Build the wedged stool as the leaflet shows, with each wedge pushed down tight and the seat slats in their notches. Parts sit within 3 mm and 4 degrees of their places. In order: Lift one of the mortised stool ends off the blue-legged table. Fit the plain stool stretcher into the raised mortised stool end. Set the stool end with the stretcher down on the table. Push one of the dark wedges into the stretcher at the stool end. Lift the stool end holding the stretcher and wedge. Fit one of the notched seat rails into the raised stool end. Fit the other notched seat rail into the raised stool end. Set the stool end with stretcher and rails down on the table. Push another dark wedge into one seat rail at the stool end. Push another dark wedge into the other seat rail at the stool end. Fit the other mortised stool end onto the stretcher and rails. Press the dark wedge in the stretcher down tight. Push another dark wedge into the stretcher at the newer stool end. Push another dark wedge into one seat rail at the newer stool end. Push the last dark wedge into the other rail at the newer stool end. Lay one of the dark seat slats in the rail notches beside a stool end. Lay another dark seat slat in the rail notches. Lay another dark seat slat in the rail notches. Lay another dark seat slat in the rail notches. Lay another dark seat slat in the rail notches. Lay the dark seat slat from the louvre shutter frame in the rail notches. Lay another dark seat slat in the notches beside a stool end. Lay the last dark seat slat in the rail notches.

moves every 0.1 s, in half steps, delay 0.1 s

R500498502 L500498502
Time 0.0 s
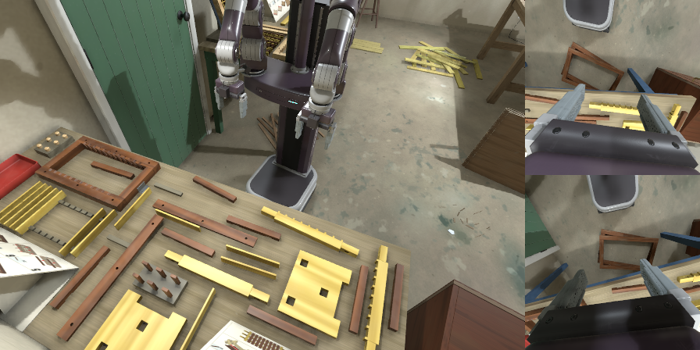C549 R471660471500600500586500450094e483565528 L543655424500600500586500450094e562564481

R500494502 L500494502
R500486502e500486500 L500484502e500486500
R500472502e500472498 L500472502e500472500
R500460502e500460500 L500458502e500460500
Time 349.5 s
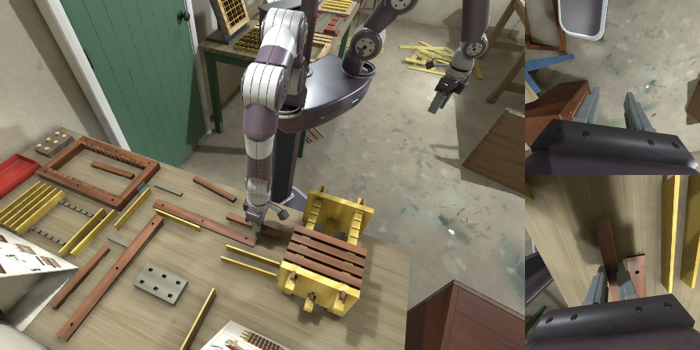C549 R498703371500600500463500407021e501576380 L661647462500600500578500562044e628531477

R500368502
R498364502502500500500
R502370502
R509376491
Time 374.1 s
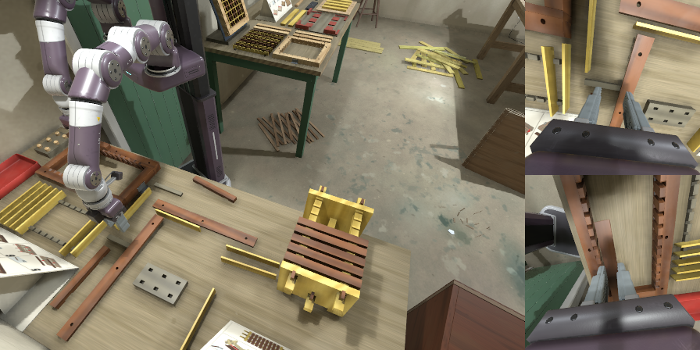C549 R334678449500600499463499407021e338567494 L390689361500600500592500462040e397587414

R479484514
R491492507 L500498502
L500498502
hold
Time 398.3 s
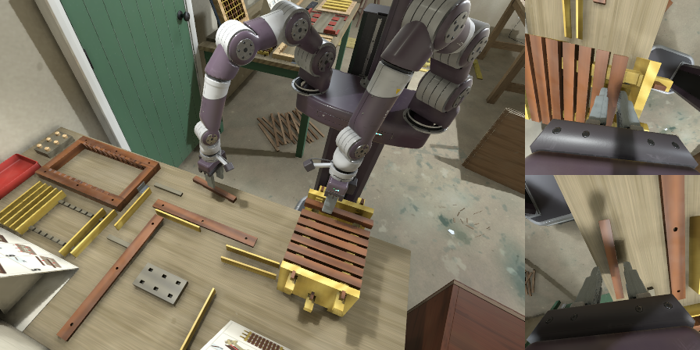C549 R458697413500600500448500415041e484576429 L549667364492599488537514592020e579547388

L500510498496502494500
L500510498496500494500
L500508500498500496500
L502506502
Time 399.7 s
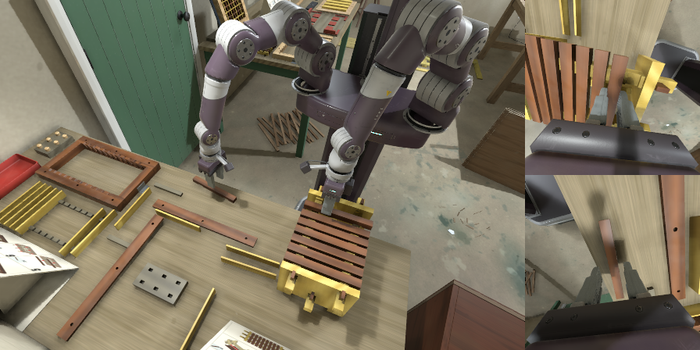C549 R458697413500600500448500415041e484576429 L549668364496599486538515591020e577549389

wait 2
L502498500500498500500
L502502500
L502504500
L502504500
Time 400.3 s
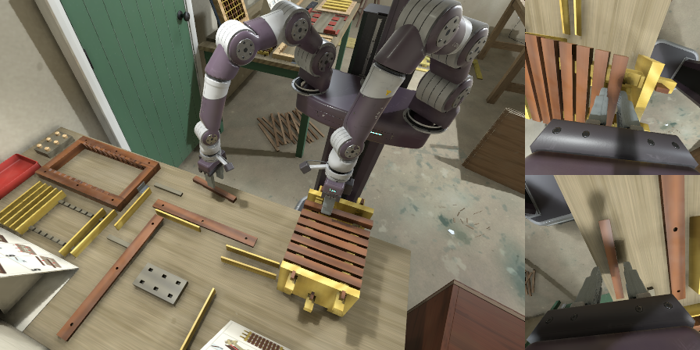C549 R458697413500600500448500415041e484576429 L549668364497599486537514592020e577549389

L502504500502500498500
L500504500
L502498500500500500500
hold
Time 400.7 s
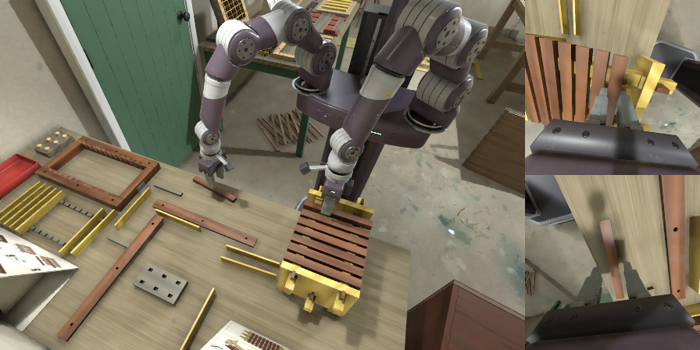C549 R459696413500600500448500415041e484576429 L549669364497599487537514592020e577550388

hold
hold
hold
hold
L504496502
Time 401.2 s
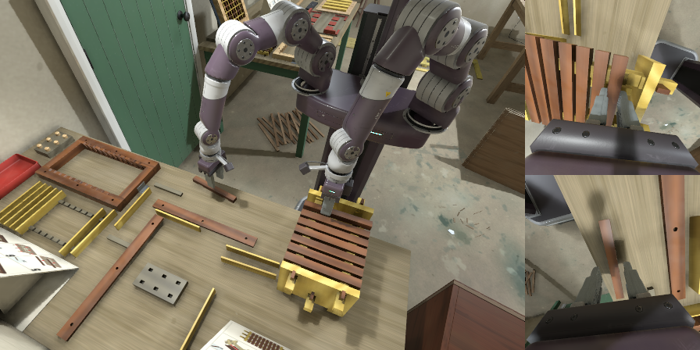C549 R458697413500600500448500415041e484576429 L549669364497599486538514592020e577549388

L504494502498502500500
hold
hold
hold
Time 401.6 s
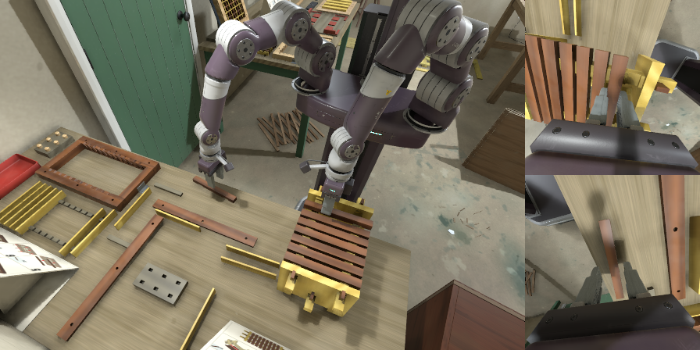C549 R458697413500600500448500415041e484576429 L549668364497599485538515591020e577549389

hold
L504502500
L504504500502498500500
L502506500
L502504500
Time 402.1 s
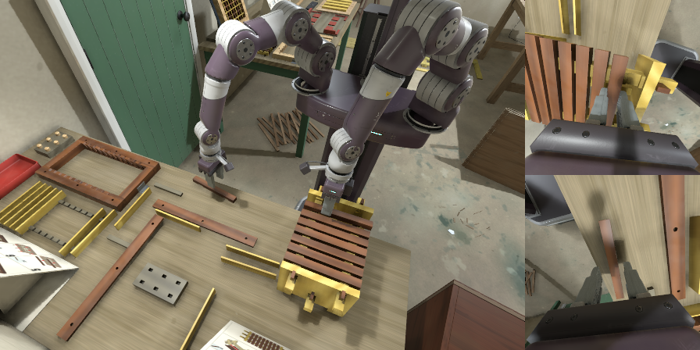C549 R458696413500600500448500415041e484576429 L549669364497599486538514592020e577549388

L502498500
hold
hold
hold
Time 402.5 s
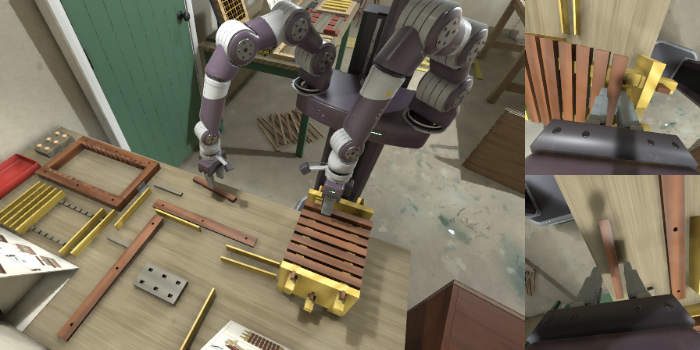C549 R458697413500600500448500415041e484576429 L549669364497599486538514592020e577549388

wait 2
L504496502
hold
L502496502
L502496502498502500500
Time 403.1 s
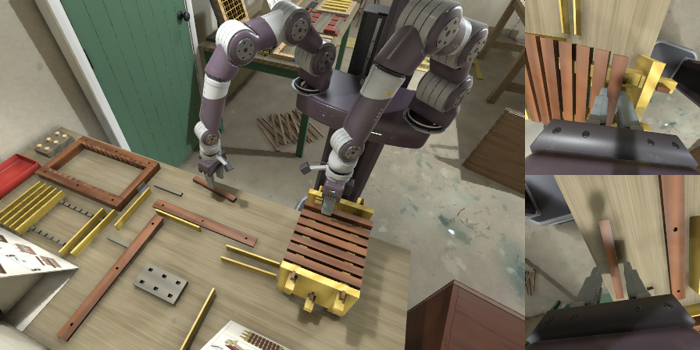C549 R458697413500600500448500415041e484576429 L549669364497599486538514592020e577549388

L502496502
L502498502500500500500
hold
hold
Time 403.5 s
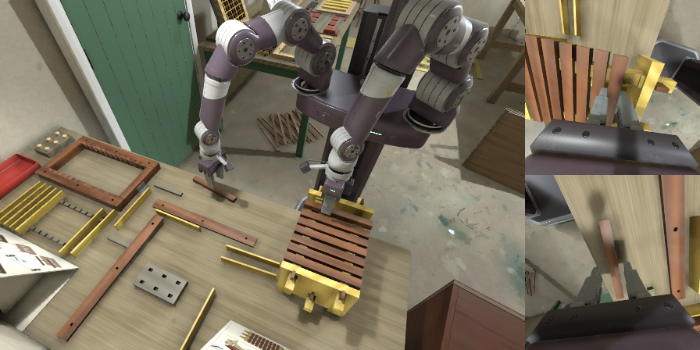C549 R458697413500600500448500415041e484576429 L549668364497599486538514591020e577549389

hold
L504500500
L504502500
L502504500
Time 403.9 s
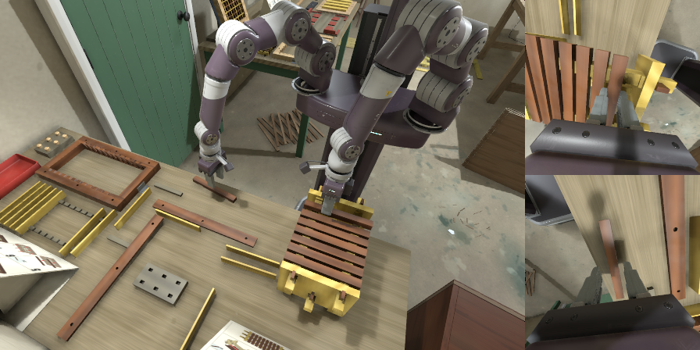C549 R458697413500600500448500415041e484576429 L549669364497599486538514591020e577549389

L502506500498500498500
L502504502
L502500500500500500500
L504500500
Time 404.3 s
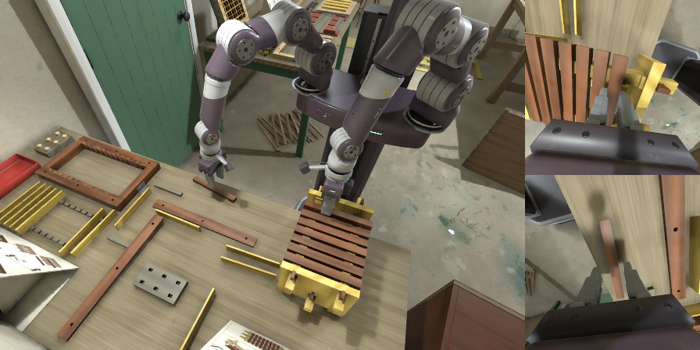C549 R459696413500600500448500415041e484576429 L549669364497599485538515591020e577550389

hold
hold
hold
hold
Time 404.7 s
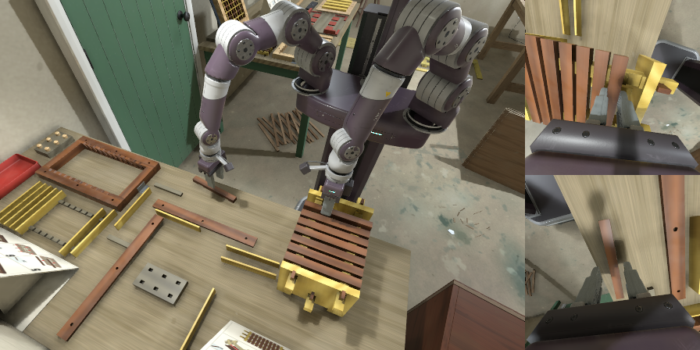C549 R458697413500600500448500415041e484576429 L549669364497599485538515591020e577550388

L504500502500500498500
L504498502500500496500
hold
L504498502
hold
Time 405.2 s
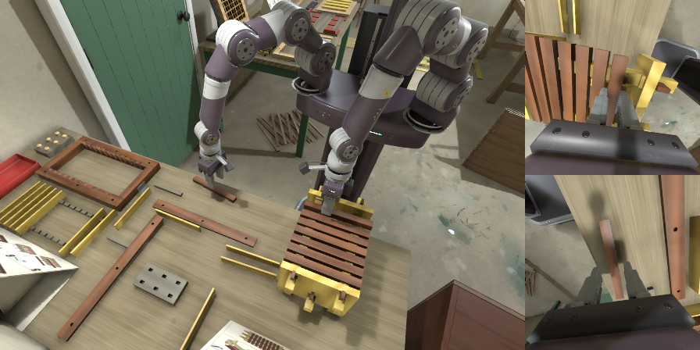C549 R458697413500600500448500415041e484576429 L549669364498599485538514591020e577550389

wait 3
L500500502
L500502502
L500504502
L500506500
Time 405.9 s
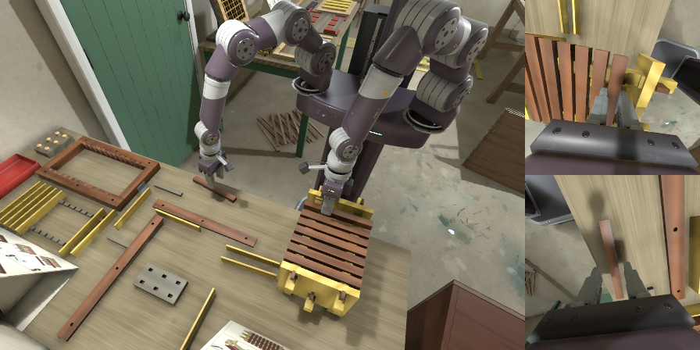C549 R458696413500600500448500415041e484576429 L549669364498599485538514591020e577550389

L498502500500498502500
L502500500
L506498502
hold
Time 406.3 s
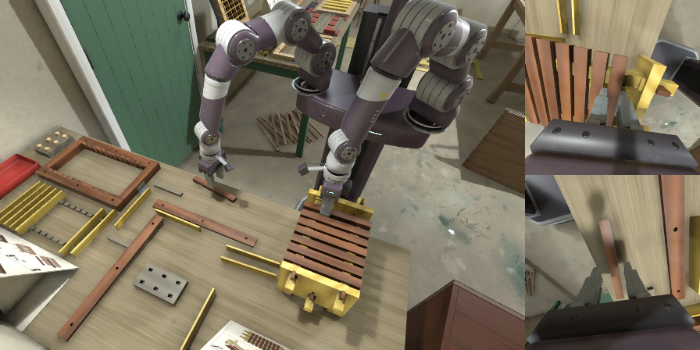C549 R458697413500600500448500415041e484576429 L549670364498599486538514592020e576551389

L504502500
L504502502
L504502504
hold
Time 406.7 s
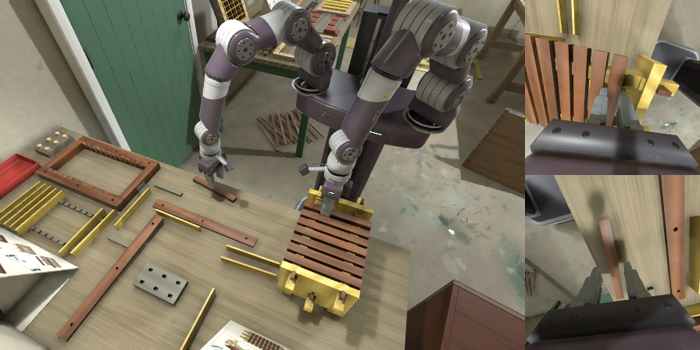C549 R458697413500600500448500415041e484576429 L549670364497599486538514592020e576551388

L504502504
L504504504
hold
L502498502500500500500
L504498504
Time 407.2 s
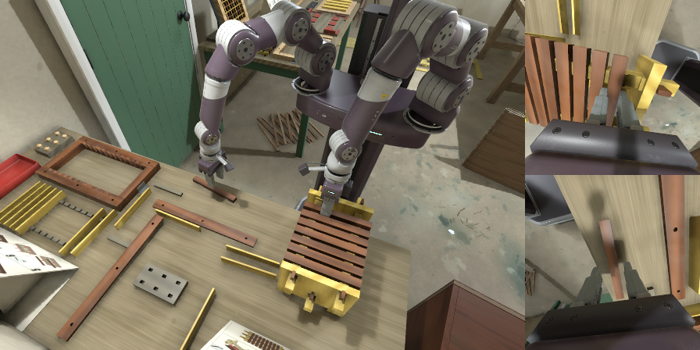C549 R458697413500600500448500415041e484576429 L549671364497599485538515591020e576551389

hold
hold
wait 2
L504500504502500500515
L504500504502500498504
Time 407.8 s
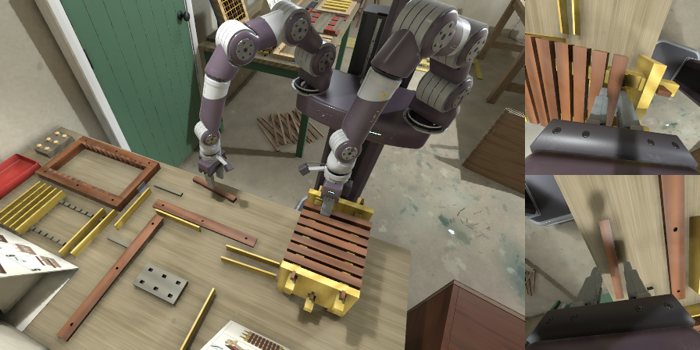C549 R458697413500600500448500415041e484576429 L549671364497599485538515591020e576551389

hold
L504500502500500500500
hold
hold
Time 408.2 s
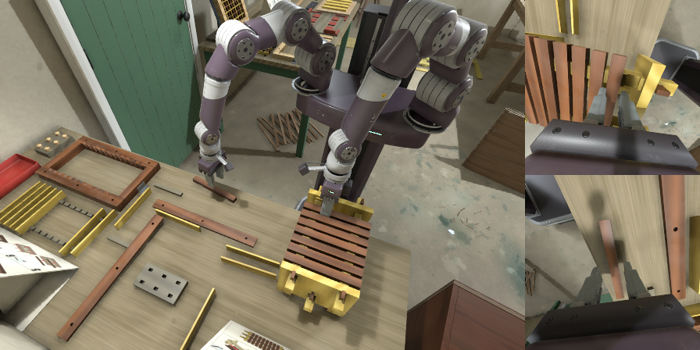C549 R458697413500600500448500415041e484576429 L549671364498599485538514591025e576551389

R502506500 L504492502
R502518502 L504482500
R504530502500500502500 L508464495
R504536500 L519450490502500498536
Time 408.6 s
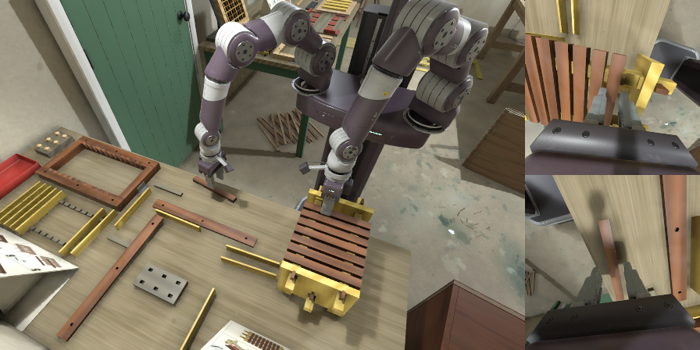C549 R458698413500600500448500415041e484578429 L549669364498599486538514591024e577550389

R506534500 L542452475
R504526498 L565462459504498496500
R504522500 L592472442506498494500
R502518500 L609478431506498494500
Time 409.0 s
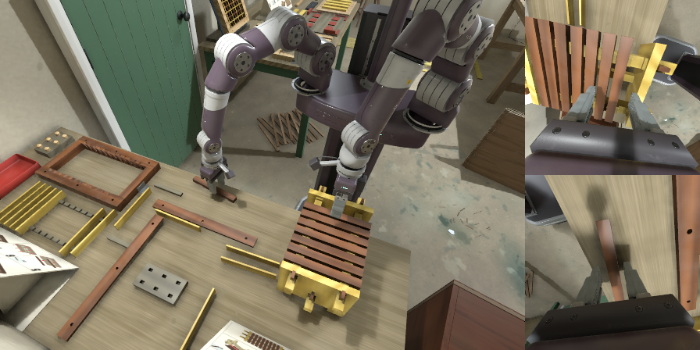C549 R459706413500600500448500415041e482584427 L557660359499599487538512592060e585542388

R502512500 L616482426506500494500
R500504500 L620484426508500495500
R500500500 L622484422508498497500
R502498502500500502460 L624486420508498497500
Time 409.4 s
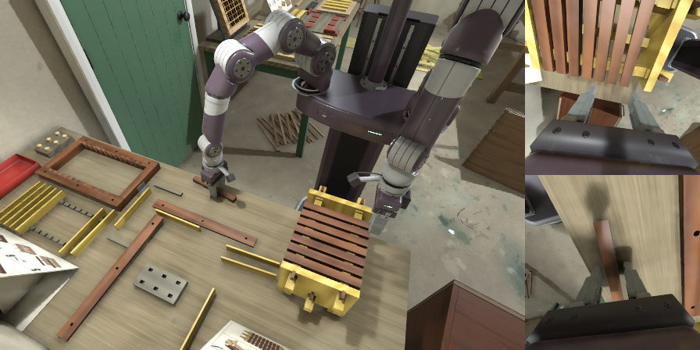C549 R459709413500600500448500415041e482587427 L579656344502600492538506592060e598539379

L624486420508500499500
L620486424506500502500
L603488436504500502500
L584490447502500502500
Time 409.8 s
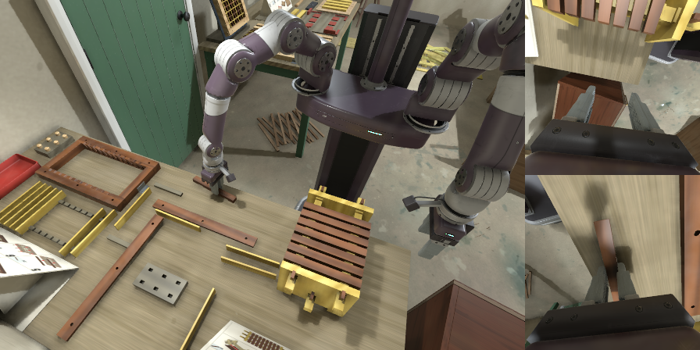C549 R459709413499600500448500415021e482587427 L604653328501600499537501593060e613540369

L555494465
L529496482
L511498493
hold
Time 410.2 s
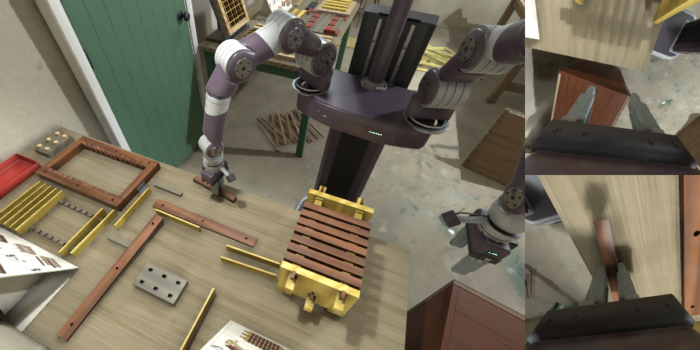C549 R459709413499600500448500415021e482587427 L616652319499600500537500593060e620543365

L502498502500500500500
hold
hold
hold
hold
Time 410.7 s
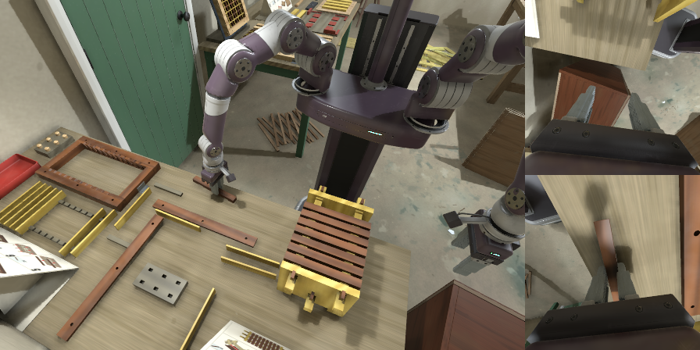C549 R459709413499600500448500415021e482587427 L617652319500600500537500593060e621543365

L500500502
R498498502
hold
L500498502
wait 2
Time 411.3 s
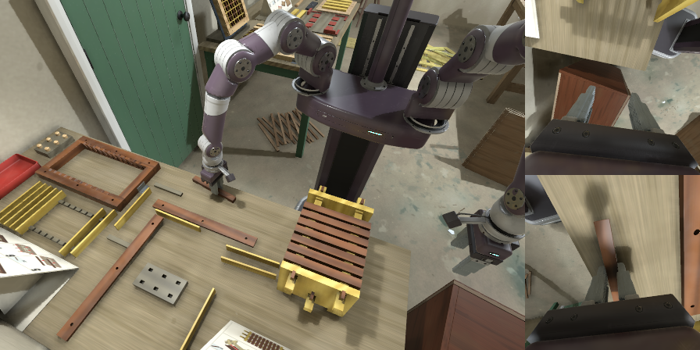C549 R458709413499600500448499415021e482587427 L616652319500600500537500593060e620543365

R502486502
R506468500
R518438497
R533410491500498500500
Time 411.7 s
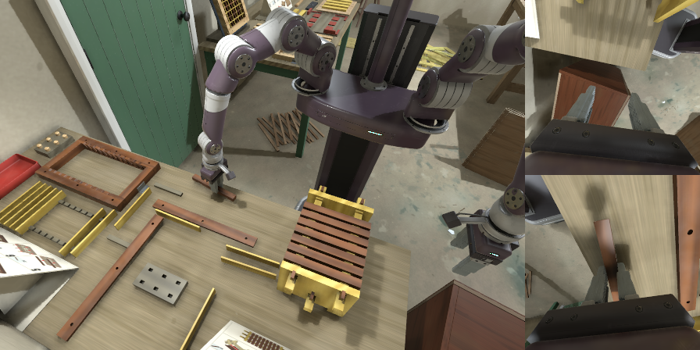C549 R459705413498600500448499415021e483585427 L616652319500600500537500593060e620543365

R559386479500496500500
R584372467502496500500
R605368455502496500500
R618374450500496500500
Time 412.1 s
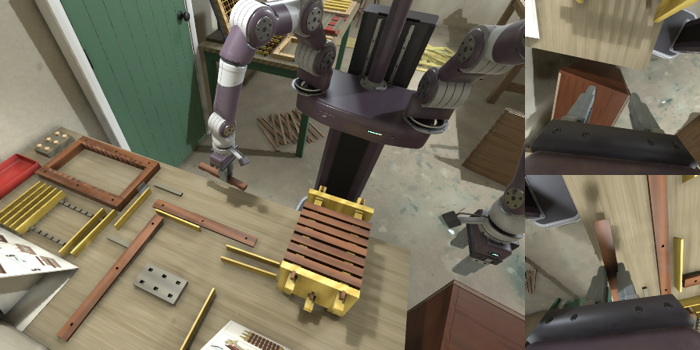C549 R472681407496600500450498414021e494563426 L616652319500600500537500593060e620543365

R624394450498494500500
R626420450498494500500
R626452450498494498500
R624476448498494498500
